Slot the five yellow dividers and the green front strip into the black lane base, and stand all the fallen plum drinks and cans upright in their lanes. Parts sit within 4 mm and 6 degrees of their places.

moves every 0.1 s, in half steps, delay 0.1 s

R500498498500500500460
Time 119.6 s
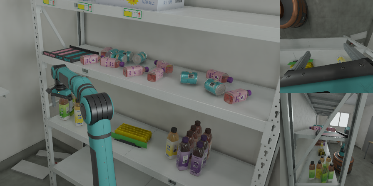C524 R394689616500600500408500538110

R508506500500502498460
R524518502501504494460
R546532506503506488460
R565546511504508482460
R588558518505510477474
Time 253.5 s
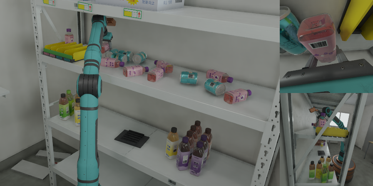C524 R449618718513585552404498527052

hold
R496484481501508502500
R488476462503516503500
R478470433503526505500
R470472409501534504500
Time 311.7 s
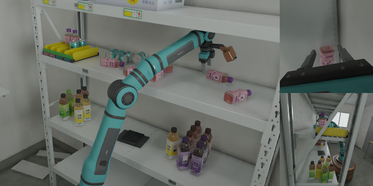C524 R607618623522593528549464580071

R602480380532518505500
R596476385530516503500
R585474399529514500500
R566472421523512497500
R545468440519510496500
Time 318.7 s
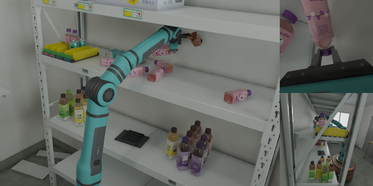C524 R559603672518566573498426567030

R360468562518476502500
R360474556516476502500
R349476551512476501500
R337478547510472500500
R324484541508470502500
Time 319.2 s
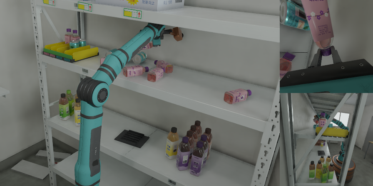C524 R529598685505557582487419557030

R316488531505468503500
R316492515503466503500
R321496502500466502500
R326506491496464501500
R327516483492464500500
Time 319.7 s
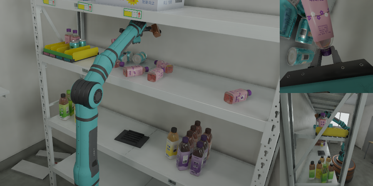C524 R492596690487555582474418551030

R330524473488464497500
R334526464486464497500
R338534454485462494500
R344542447483460492500
R346548438481460492500
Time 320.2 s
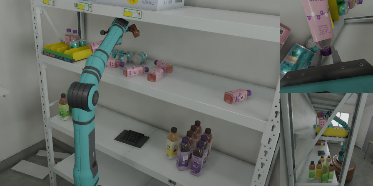C524 R457602684469563571458424549030

R345550431482462490500
R340544428482462488500
R340534428484462488500
R346520430487464487500
R357506434489466487500
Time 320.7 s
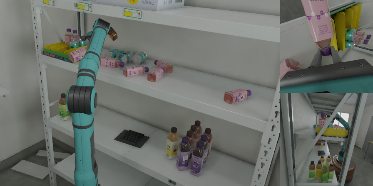C524 R424612671459574554438434543030

R363496444493468484500
R364494458494470482500
R363496481498474475500
R360496501499478469500
R361496525503484460500
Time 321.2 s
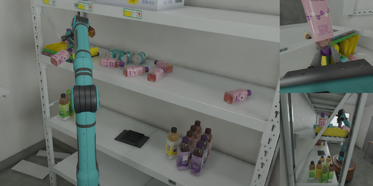C524 R396612662461582543421447530030

R363496544506488454500
R364494557512494449500
R367490560516500448500
R374482557522506450500
R388470550525510452500
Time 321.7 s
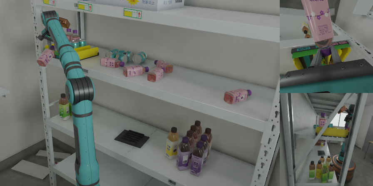C524 R367612673490587547405477523030

R408450542530512458500
R427432532535514465500
R449424523535514471500
R465426517536512478500
R482442516532508485500
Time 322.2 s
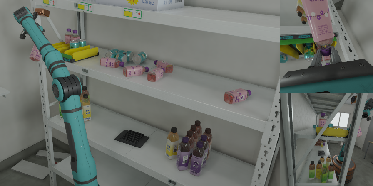C524 R350601681518573566404498529030

R490460516527504490500
R497478512
R499488504
R500494498502500499500
hold
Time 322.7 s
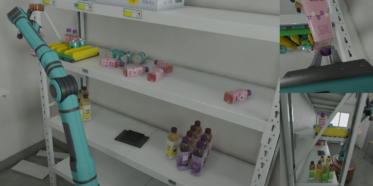C524 R348595684524562575405500531030

hold
hold
hold
hold
R505496495
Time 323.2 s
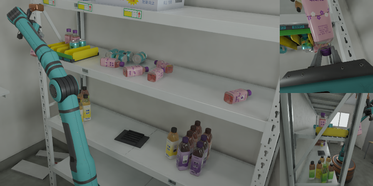C524 R348595684525561575405500531030

hold
hold
R503494495498500500500
hold
hold
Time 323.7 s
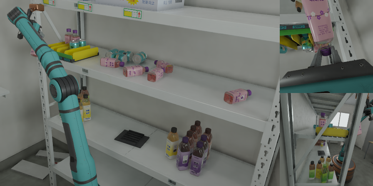C524 R348595684525561575405500531030

hold
R501490504509498498500
R501482515520496494500
R502472527531496491500
R502464535540494487500
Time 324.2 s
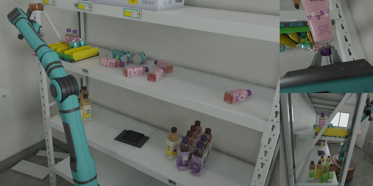C524 R348593686525556579405500530030

R501460541546492486500
R500458543549492485500
R502458544549492485500
R504462546547492484500
R509470549540492485500
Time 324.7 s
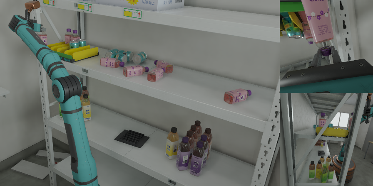C524 R349586695525525594403501526030

R518478554534494487500
R531492554523496489500
R537508552514498493500
R533524543
R527532533502500500500
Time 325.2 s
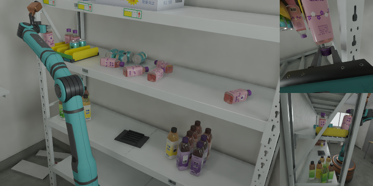C524 R353584707523504597403504523030

R521538523
R520540521
R526530531
R535518545
R545508562
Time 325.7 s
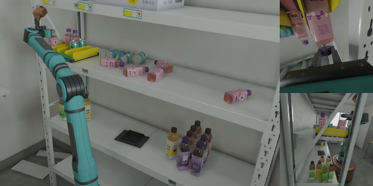C524 R358592714523504597403504523030

R552502569
R550500567495500503500
R545500562490500506500
R540498550488500507500
R534500541488500509500
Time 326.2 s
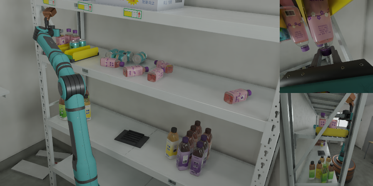C524 R367594728523509597403502523030

R526502531
R516502518
R510502509
hold
hold
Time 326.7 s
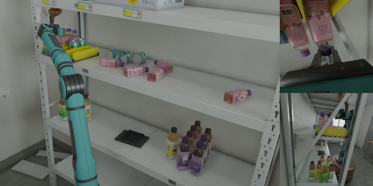C524 R371595734522514596403500523029

hold
R502498499500500498515
R502498499500500498511
R500498498
hold
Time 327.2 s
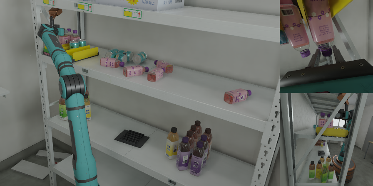C524 R372595735523514596403500523040

R499496494
R497496477
R493494457
R497494444499502504500
R507496444499504506500
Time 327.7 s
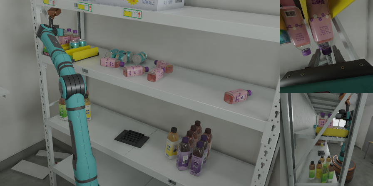C524 R371595731523514596403501523040

R533498454495506513500
R559500466493510521500
R591500470489514530500
R612504468486518536500
R633506467484522543500
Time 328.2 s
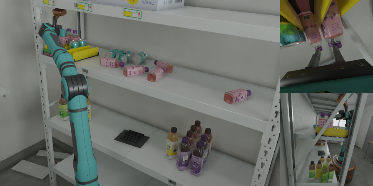C524 R381596723526522594405489529040

R644508463482526549500
R650518463479528555500
R649524459477528556500
R644532455476526560500
R634536451475526562500
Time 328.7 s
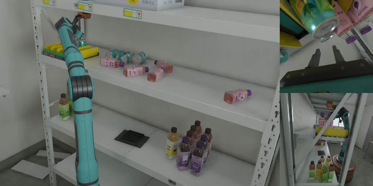C524 R411600716530545584422461549041

R620540444474526566500
R603542436474524568500
R587536426474522570500
R574530419473522572500
R563520414475520572500
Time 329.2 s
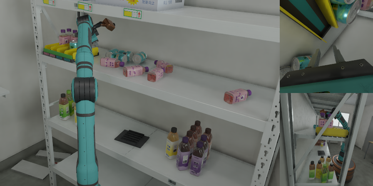C524 R434609704514571569457441569041

R557514413475518574500
R560502411477518575500
R566494411477518573500
R577486407477520571500
R588480401478520567500
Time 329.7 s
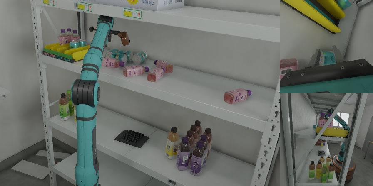C524 R447611686480580556500443582041

R602482398478520559500
R611484394479522548500
R612486386477522538500
R609490384475520529500
R594494384475516521500
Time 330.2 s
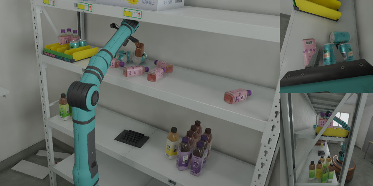C524 R469608665458576549533462587040

R578498395476514515500
R553500414481510510500
R532498433487508505500
R514498458
hold
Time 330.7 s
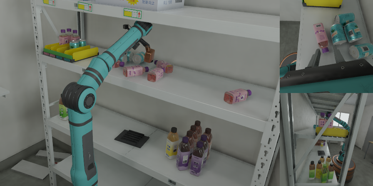C524 R483607646454578543544478587040

R502500492
hold
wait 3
R498498500
R496500499
hold
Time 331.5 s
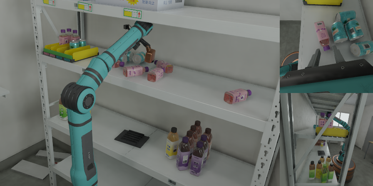C524 R483607644454578542544479587040

hold
hold
R498498500
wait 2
R498508500496500493510
R498518501489500485500
R497528505485498476500
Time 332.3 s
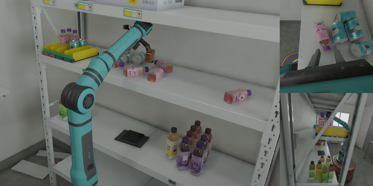C524 R483608645455579542544479587047

R499532506484498472500
R496536507484498472500
R497536505482500471500
R494536507482500469500
R494534507482498469500
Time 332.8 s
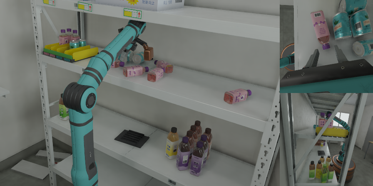C524 R483615646470590532540481590050

R494532507484498472500
R497530505484498474500
R497532505485500474500
R497532503487500476500
R498532501490500483500
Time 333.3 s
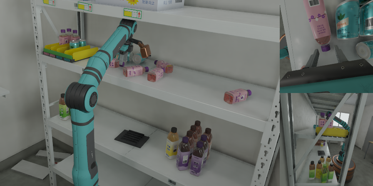C524 R482622648490597520535485592050

R498530500494498488500
R500522500
hold
R500500498500500500500
hold
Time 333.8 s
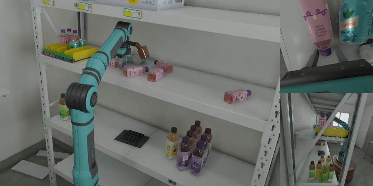C524 R482628649498599516533486593050

R499498498
hold
R499498498500500500460
R499498498500500500460
R500498498500500500460
